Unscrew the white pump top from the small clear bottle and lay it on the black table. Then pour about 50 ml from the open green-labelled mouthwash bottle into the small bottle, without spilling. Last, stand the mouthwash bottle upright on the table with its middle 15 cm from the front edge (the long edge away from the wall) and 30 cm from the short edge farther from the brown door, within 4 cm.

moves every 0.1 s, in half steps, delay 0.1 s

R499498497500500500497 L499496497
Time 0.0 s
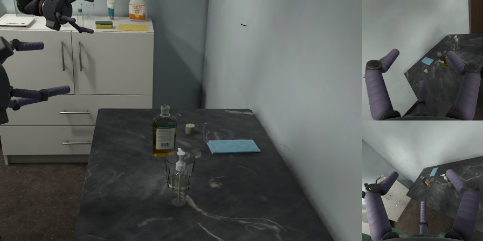C524 R446563429570507571571507430102e371478384 L431568585589507454454500411102e356488574

R502504501501500503500 L500498494503502499500
R509516505504500506494 L504502489507504498500
R522536514509502512500 L511510476515510499500
R539560522512502519500 L519518464522516497500
R553582530516502525500 L526524452531522496500
R563596538519504530494 L531530443536526496500
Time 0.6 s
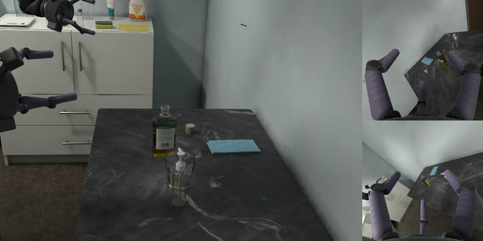C524 R449568432570508571570514430096e377482382 L433570582586509451450506414102e358489574

R566606541520504533500 L530532441538528495500
R568608542519504535500 L530534441539528493500
R570610542519504535500 L527536442539530491500
R569610544521504535494 L527536442540530489500
R571612545521504535500 L525534443540530489500
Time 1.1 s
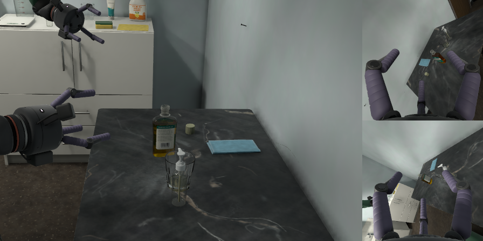C524 R463589440568514572563538433090e400498379 L439577571577520439436530429102e363490574

R569612544521504537500 L524532445538530488500
R570610542521506537500 L522532446536530488500
R570610542519506537495 L521532448537532486500
R572610543519506535500 L520530450537532486500
R572610543519504535500 L520528450535532485500
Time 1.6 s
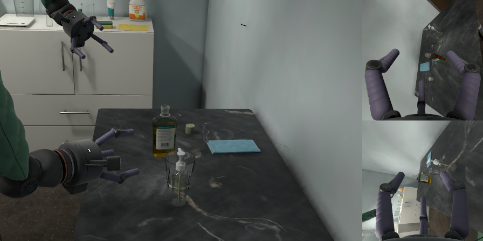C524 R478613449566520573549562439079e420518383 L445585560565532431427552455102e369491573

R569608544519504535500 L518528451535532485500
R569606544520504533500 L517528453534532482500
R565596545517504530500 L516526457534532482500
R560584545513504524500 L515524459530530483500
R550562539509504516500 L512518466524524485500
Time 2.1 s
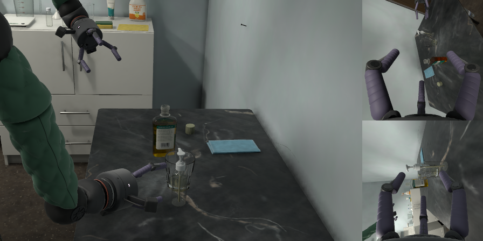C524 R493635459562524575531580448079e433538391 L449591551552543427427567487102e375492571

R535540532 L507514475519518490500
R520522520 L504506484513512494500
hold
hold
L499498497501500498500
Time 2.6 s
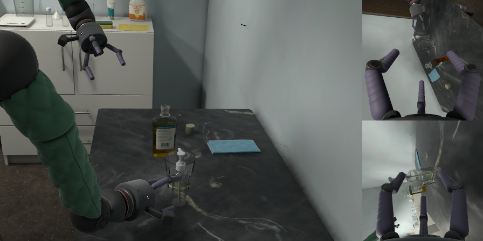C524 R500644465561525575525584451079e438548397 L451595546546549426432573506102e378492569

hold
hold
hold
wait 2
R499494497 L497494497
R497494497 L495492496
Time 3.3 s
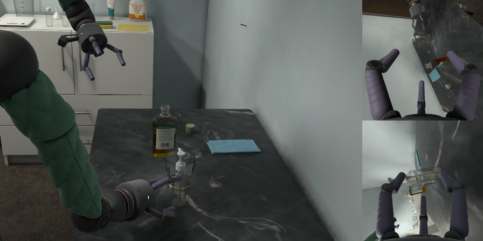C524 R500644465561526575525584451079e438548397 L451595546546549426432573506102e378492569

hold
hold
R499496497
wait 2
R503498503 L500498494503504499500
R509502510 L500500489506508496500
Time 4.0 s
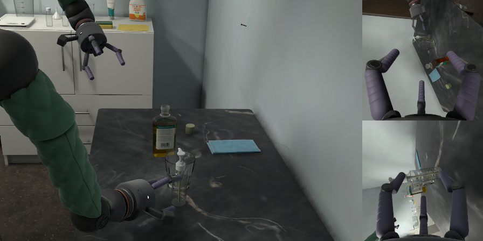C524 R500644465561526575525584451079e438547397 L451594545546549426432573506102e378492569

R522506523 L503504480513514492500
R529512532 L506508472517520487500
R535512538 L510514467523526483500
R536512541 L512516466526528482500
R531510537 L514518467526528482500
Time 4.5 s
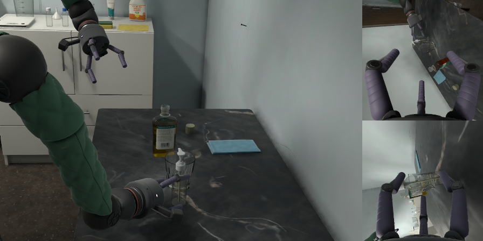C524 R505646470561525575525584451079e439550401 L452596541541553426440577522102e380492567

R525508532 L512516468523528483500
R516506521 L509512476518522485500
R512502513498500499500 L506508483514516490500
hold
L500500494
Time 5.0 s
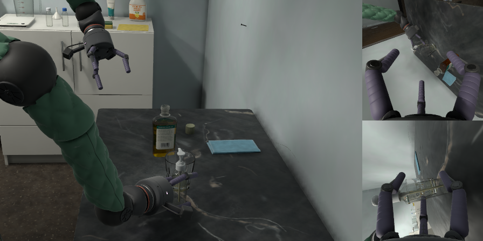C524 R510648476561526575525584451079e441554407 L455600536535560428453578541102e383492565

hold
R498496499500500500460 L497498497501500498500
R498496499500500500460
R498496499500500500460
R498496499500500500460
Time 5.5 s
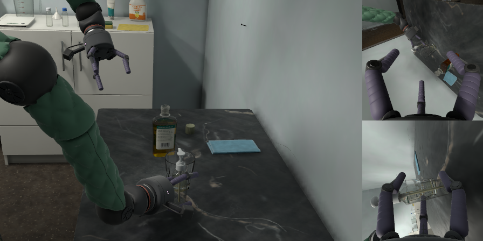C524 R510648476561526575525583451073e441554407 L455600536535560428454578543102e384492565

R498496499500500500460
R499496497502500501460
R499496497502500501490
R499496497500500500490
R498498499500500500490
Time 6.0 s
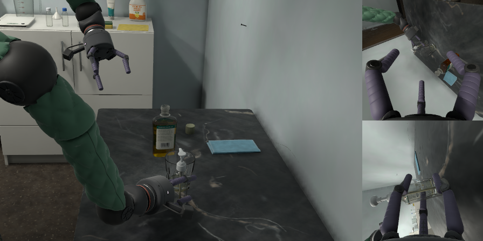C524 R510648476561526575524584451051e441554407 L455600536535560428454578543102e384492565

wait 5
R497490497 L499498496503504499500
R494480494 L503500491506508496496
R486464486 L506504483512514491500
R477452481498498499500 L508506477516522486494
R466450483492496497500 L510510472521528482500
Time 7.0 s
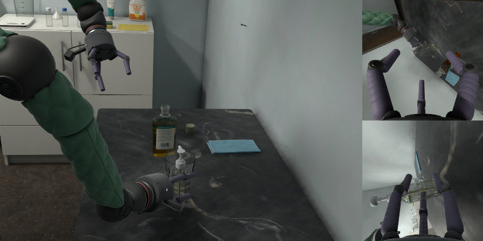C524 R509645475561526575524584451051e441551407 L456601534533562429458577548096e384492564

R456452493485492495500 L513512469523530478500
R447462517477490492500 L516514467525532477500
R442472537470486489500 L516514467525532477496
R438482554464484487500 L517514470525534477500
R438486560460482486500 L517514470523534477500
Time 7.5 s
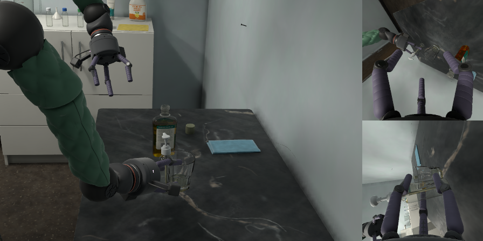C524 R500638477558534574531575441051e438539405 L459604528527569433482572567092e388493561

R436488564459482485500 L520512469523534477500
R436488564459482485500 L520512469523534477496
R438488560460482486500 L520510469523534477500
R444490554464484487500 L520510469523534477500
R455492541472488490500 L520508467523534477500
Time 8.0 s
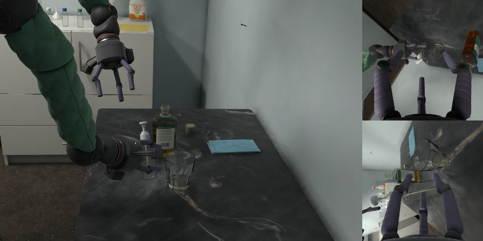C524 R487636490554549569546552428051e433528416 L463607522523575438511561579088e393493557

R468494531479490493500 L520508467521534476496
R481494517 L520508467521534476500
L523506466521534476500
L523504466521534476500
L523504466520534475500
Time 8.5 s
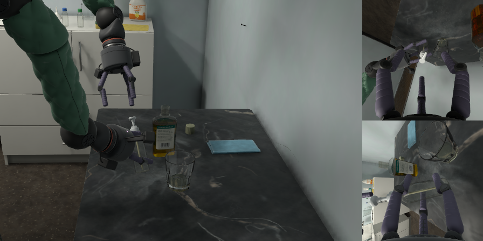C524 R482635495552554566552541425051e430524422 L468609516522580445540544580084e397494552

L520502467519534477500
L520502469518530479497
L515500476514524484497
L509500482509516488497
L504498489505510493500
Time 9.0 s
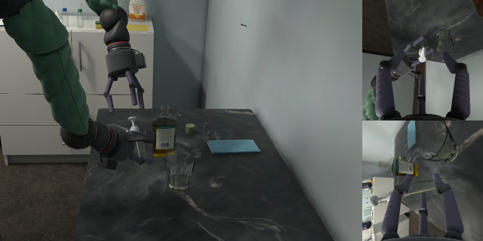C524 R482635495552554566552541425051e430523422 L472610510523584450562527574084e400494548

hold
hold
hold
L498498499
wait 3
L500502494501500498487
L502510490501498498476
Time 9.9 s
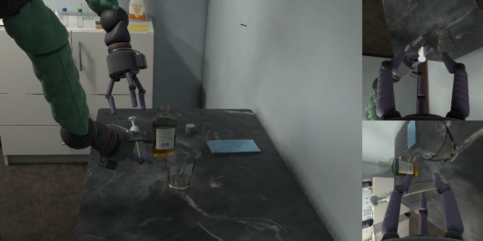C524 R482635495552554566552541425051e430523422 L473611509523584451565525572081e400494547

L505522481
L509534476501498498468
L511540470
L511542470501498498482
L510536474
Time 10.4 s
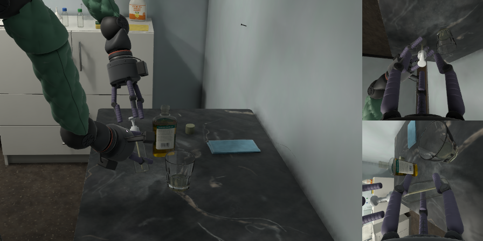C524 R482635495552554566552541425051e430523422 L474616506524584451564524573048e404497545

L507528479
L505520485
L502512490
hold
L499500497
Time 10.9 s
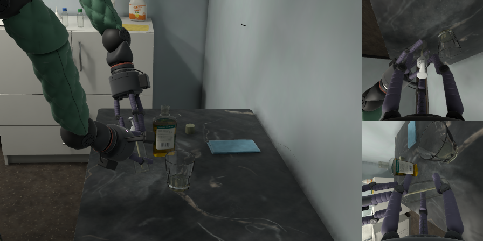C524 R482635495552554566552541425051e430523422 L476622502525584451564524573047e408502544

hold
L499500497502500501460
L499500497502500501460
L499498497502500501460
L499500497500500500460
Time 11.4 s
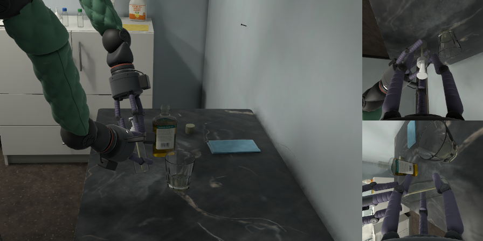C524 R482636495552554566552541425051e430524422 L476623502525584451564524573040e408502544

L498496499500500500468
hold
hold
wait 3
L498496499493474512500
L498496499485446529500
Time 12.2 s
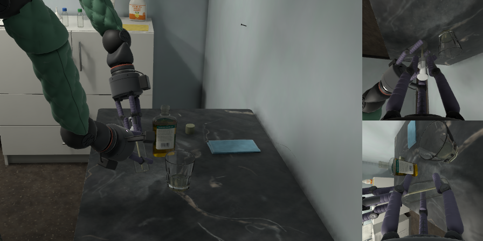C524 R482635495552554566552541425051e430523422 L476623501524584451564524573022e408502543

L498496499476414549500
L498496499469394561500
L498496499465382568500
L497496501464378570500
L497496501464376570500
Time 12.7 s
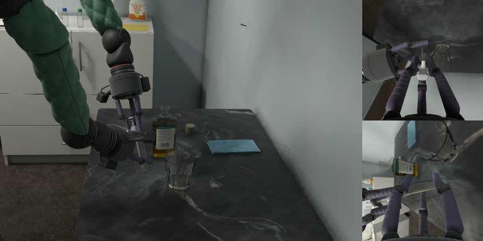C524 R482635495552555566552541425051e430523422 L476623501525584452506548587022e410501544

L498496499464376570500
L498496499462376569500
L498496499462376569500
L498496499462376569500
L498496499462376569500
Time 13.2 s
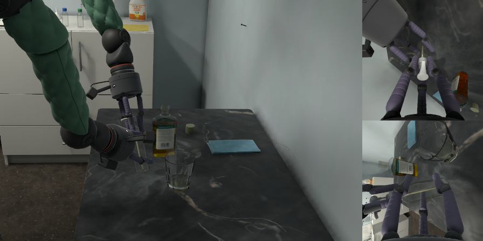C524 R482635495552555566552541425051e430523422 L476623502525584452420546539022e412500545

L498496499462376569500
L498496499462376569500
L498496499462376569500
L500494500462376569500
L500494500462376569500
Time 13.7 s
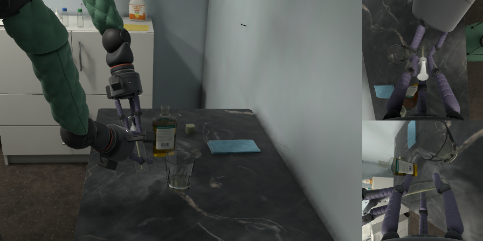C524 R482635495552554566552540425051e430523422 L476623502524585452412499453022e413499546

R498496499501502503500 L500494500462374569500
L498496499462374569500
L498496499464378566500
L498496499469394557500
L500496500475416544540
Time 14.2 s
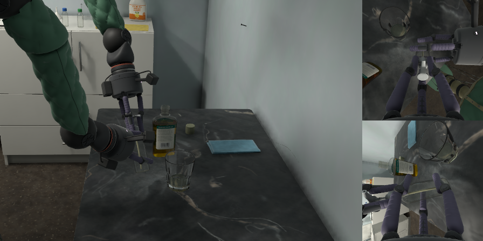C524 R482635495552554566552540425051e430523422 L476622502524584452490453412022e414498546

R499498497502502505500 L500496500486448527540
L500496500493472512540
L500496500497490503540
L498496499498496499540
L498496499499500497538
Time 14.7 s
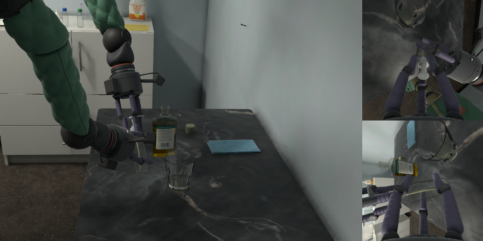C524 R483636495552555566551542425051e430523422 L476622502524584452533446422037e415498547

R496496501499500497500 L499496497501500498500
hold
R498496499
hold
L496498499501504498500
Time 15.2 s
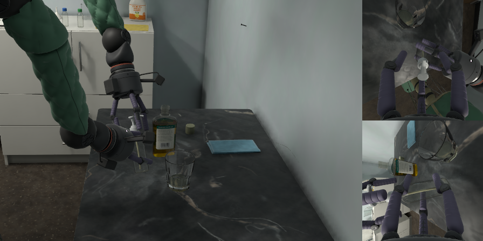C524 R482635495552555566551542425051e430523422 L476622502525584452533446423075e414498547

L496498499507524486500
L498498499515552469500
L498496499526582452500
L498496499530604441500
L498496499535616434500
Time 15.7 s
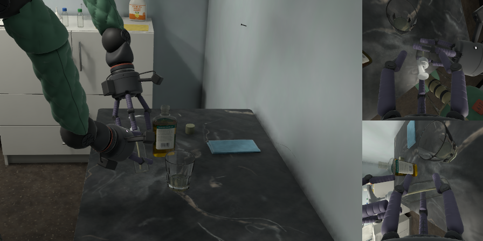C524 R482636495552555566551541425051e430523422 L476622502525584452499451413075e414498546

L498498499535620432500
L498496499536622430500
L496498499536622430500
L498496499537622428500
L496498499537622428500e502502501
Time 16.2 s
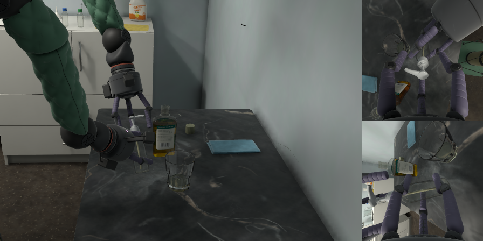C524 R482636495552555566551541425051e430523422 L476622502525584452417492444075e413499546

L499496497537624428500
L497498497538624431500
L499496497538622431500
L498496499537622428500
L496496499537622428500
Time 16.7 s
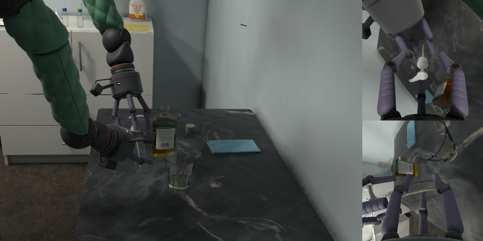C524 R483636495552555566551541425051e430523422 L476622502525584452414542529075e413499546

L498496499537622428500
L498498499536622430500
L498498499538624431500
L498498499538624431500
L498496499536620430500
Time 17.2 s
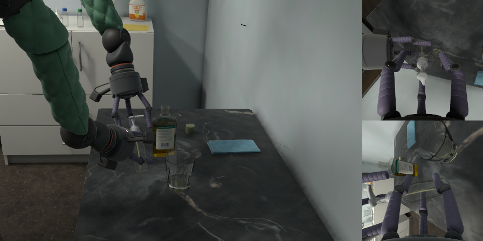C524 R482636495552555566551541425051e430523422 L476622502525584452495551586075e410500545

L498496499530604441500
L496496499523580453500
L498498499515550469500
hold
hold
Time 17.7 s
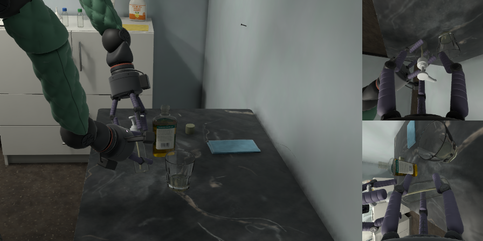C524 R482636495552555566551541425051e430523422 L476622502525584452561526575075e408502544

L498496499501502498460
L498496499500500500460
L498496499500500500460
hold
L497498497500500500460
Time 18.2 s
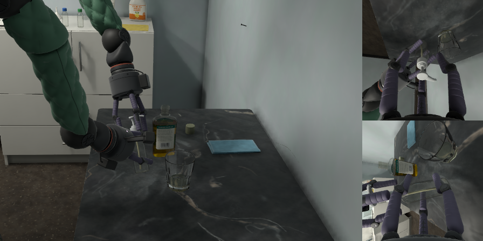C524 R482636495552555566551541425051e430523422 L476622502525584452562524574055e408502544

L497498497500500500460
L497496497500500500465
L498496499
hold
hold
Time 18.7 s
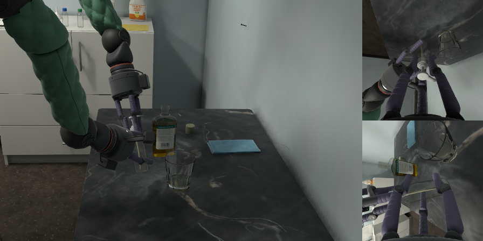C524 R482635495552555565551541425051e430523422 L476622502525584452562524574023e408502544

hold
R498496499501498498500
L498496499499496502500
L498496499493474514500
L498496499485448531500
L498498499476418549500
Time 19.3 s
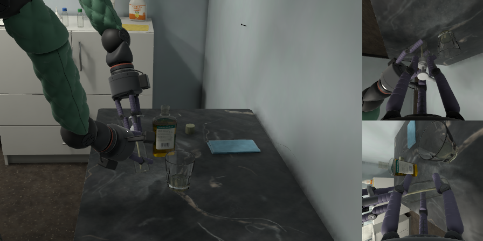C524 R483635495552555566552541425051e430523422 L476622502525584452559526576022e408502544

L498496499470398559500
L498496499465386566500
L498496499462380569500
L498496499462378571500
L498496499462376571500
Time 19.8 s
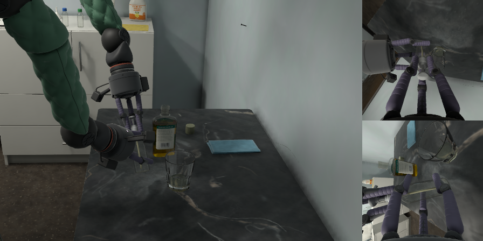C524 R483635495552555565552541425051e430523422 L476622502525584452485552584022e410500544

L498496499462376571500
L498496499462376571500
L498496499460376569500
L498496499460376569500
L498496499460376569500
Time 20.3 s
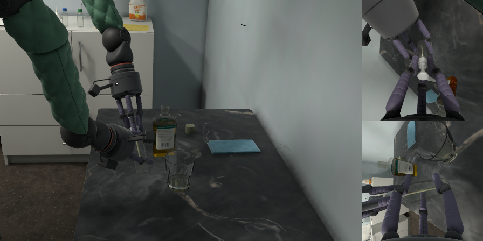C524 R483635495552555565552540425051e430523423 L476622502524585453410538521022e412499545

L500496500462376569500
L498496499462376569500
L500496500462376569500
L498496499462374569500
L500496500463374567500
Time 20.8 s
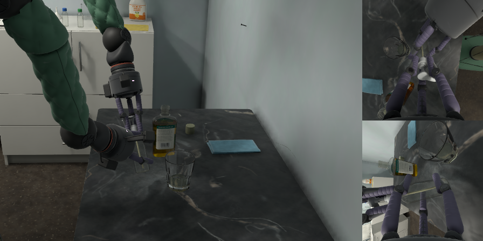C524 R482636495552554566553540425051e430524422 L476622502524585452423486438022e413498546

L498496499463374567500
L500496500465378566500
L500496500471394557500
L498494499477416545500
L497492501485450529500
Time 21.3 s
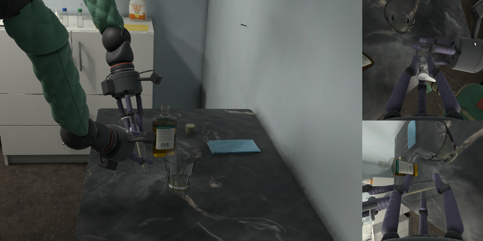C524 R483636495552554566552541425051e430524422 L476622502525584452510448415022e414498547

R496496499500500500500 L495488502493474514500
L495488502
hold
hold
hold
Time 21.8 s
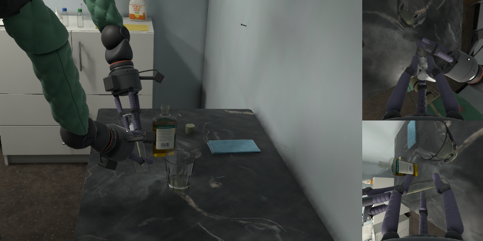C524 R482635495552554566552541425051e430523422 L476621503525584452535446424022e413497547

L498498499
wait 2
R499498497 L497490503
R501502496 L493480508
R503506492 L486460521
R503510491 L480440531
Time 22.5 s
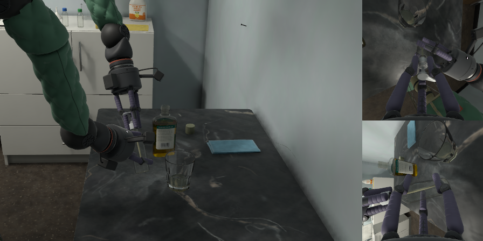C524 R483636495552554566552541425051e430524422 L475619504525584452535446423022e412496547

R502514488 L475420544498500499500
R503516486 L473408552
R503518486 L475406559492498497500
R502516488 L483408564490492492500
R502512490 L500412570481488487500
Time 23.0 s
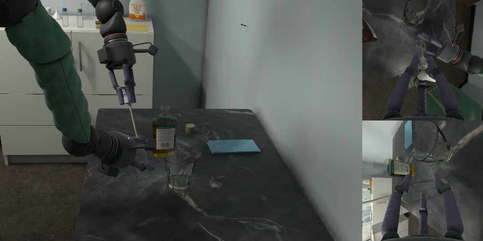C524 R484640493552555566552541425051e432527421 L471603513526583450535444425022e401486551

R503506492 L515416569474484482500
R499502496501502503500 L536426572470482478500
R496500501502504507500 L549440575468478476500
R490498503504508512500 L557470578468478476500
R485498505507510517500 L559504577468478476500
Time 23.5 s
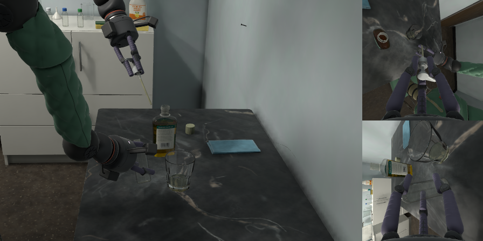C524 R484641492552555566550543425051e432528420 L476589528543568441535427441022e390482557

R482498508507512522500 L559542577468478476500
R481496510508514526500 L559570577468478476500
R480496510509514529500 L559584577468476476500
R480496510509514529500 L558590576468476476500
R480496510509514529500 L555592573470478476500
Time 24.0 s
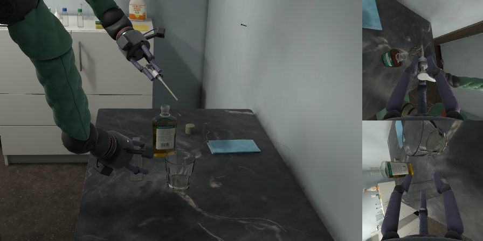C524 R481641494548560564535554423051e432526422 L489599544561546435529411464022e398499569

R480496510509514529500 L550598567472480477500
R480496510509516529500 L540606553477482481500
R480496510509516527500 L531614539482486485500
R478496509509514527500 L518624521
R480496508508512524500 L507630509
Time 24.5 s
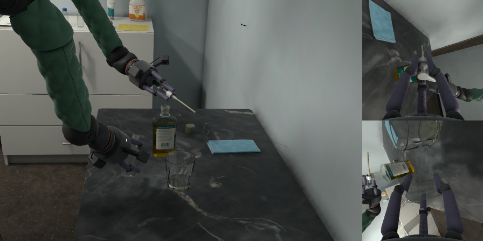C524 R477641496542565563515564424051e432523424 L498620557574525437519403483022e407528578

R485496505506510519500 L500630500
R488498504505508515500 L498624495
L498608495
L498592495
R498496499 L499568496
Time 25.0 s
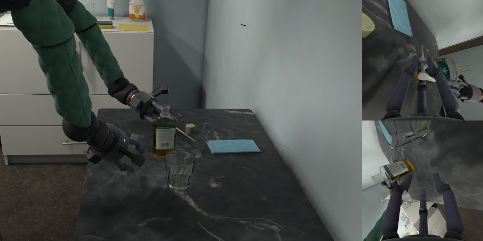C524 R474641497538568563502567426051e432521425 L499645558575523438518403485022e411554579

L497550497
L497532497
L497518497500498500515
L499508497500498500505
hold
